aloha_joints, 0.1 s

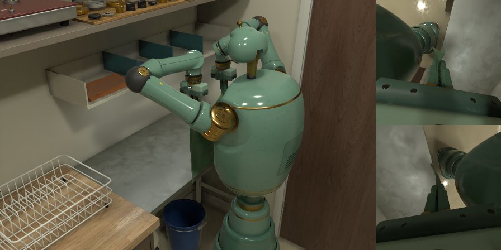R joints 142 35 -101 134 163 -96 30, 240 -120 1225, -6 -4 -100, -100 1 6, 3. L joints 131 34 -90 133 163 -105 40, 240 111 1225, -6 5 -100, 100 0 -6, 3. Torso joints 399. Base. Camera -601 1238 1919, 54 -69 -48, -79 -61 -1
[2.286, 0.585, -1.567, 2.325, 2.851, -1.829, 0.706, 0.02, 2.472, 0.605, -1.756, 2.342, 2.848, -1.675, 0.519, 0.03, 0.399, 0.000, 0.000, 0.000]

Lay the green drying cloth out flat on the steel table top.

[2.237, 0.581, -1.585, 2.356, 2.804, -1.797, 0.712, 0.04, 2.418, 0.595, -1.773, 2.369, 2.798, -1.636, 0.526, 0.05, 0.399, 0.000, 0.000, 0.000]
